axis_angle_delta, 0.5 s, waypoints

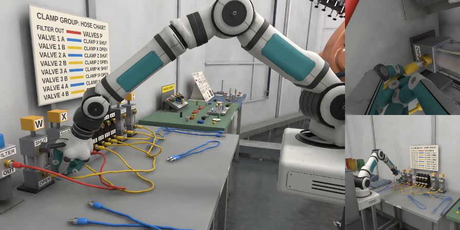R 748 294 56, 50 9 -86, 44 -89 16, 15, tips 0 -11 148, -20 6 93, 15 21 146, -6 8 147, 12 4 125. Base. Camera 159 806 393, 40 -89 -22, -91 -42 1

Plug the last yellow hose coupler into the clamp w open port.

position: 0.4 0.1 0.0; gripper: 0.0; thumb: 0.0 0.5 -0.3; index: 0.0 0.0 0.0; middle: 0.0 0.0 0.0; ring: 0.2 -0.3 -0.2; little: 0.0 0.0 -0.1
base: 0.0 0.0 0.0
